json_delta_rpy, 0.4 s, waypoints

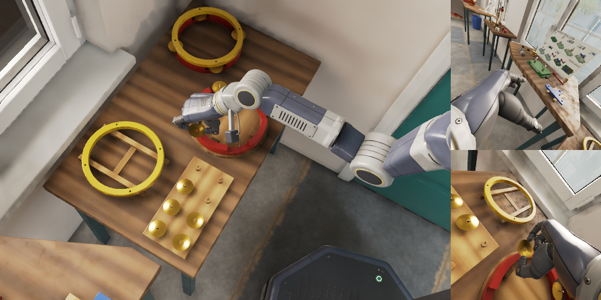R 564 -314 62, 1 0 -100, 99 12 1, 22, tips 17 21 106, 17 72 108, 6 45 64, -10 41 58, -22 41 52. L 385 233 313, 78 -38 -50, -46 -89 -5, 96, tips 15 12 123, 21 -106 124, 4 -106 125, -13 -107 122, -28 -104 102. Base. Camera 425 204 1122, 5 -42 -91, -96 -26 7

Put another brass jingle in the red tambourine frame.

{"right": {"position": {"x": 16.1, "y": -33.9, "z": -12.6}, "rotation": {"roll": 0.0, "pitch": -0.1, "yaw": 1.3}, "grip": 0.07, "thumb": {"thumb_x": 0.6, "thumb_y": 3.1, "thumb_z": -1.2}, "index": {"index_x": 0.8, "index_y": -4.5, "index_z": -1.6}, "middle": {"middle_x": 0.0, "middle_y": 0.0, "middle_z": -0.1}, "ring": {"ring_x": 0.3, "ring_y": -0.2, "ring_z": 0.3}, "little": {"little_x": 0.4, "little_y": 0.0, "little_z": -0.2}}, "left": {"position": {"x": 0.0, "y": -0.3, "z": 0.2}, "rotation": {"roll": 0.0, "pitch": -0.1, "yaw": 0.0}}, "base": {"forward": -0.1, "left": 0.0, "turn_left": 0.0}}
